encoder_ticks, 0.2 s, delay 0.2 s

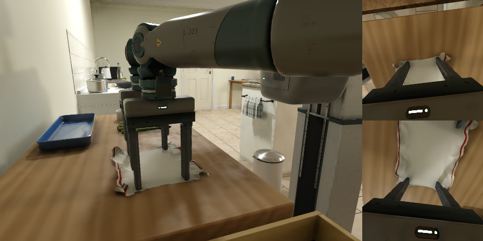R joints 90 -5 -96 77 -89 84 -26, 576 162 13, 0 0 -100, 95 30 0, 90. L joints 79 59 -82 114 84 -91 -22, 539 338 13, 0 0 -100, 97 24 0, 90. Torso joints 676. Base. Camera 539 742 235, -10 -96 -24, -99 11 -2
3070,1988,957,2920,1037,3003,1757,90,2949,2722,1117,3347,3008,1010,1799,90,676,0,0,2048

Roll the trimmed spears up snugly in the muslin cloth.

3068,1991,951,2924,1033,3003,1766,94,2945,2727,1115,3344,3005,1010,1791,93,676,0,0,2048
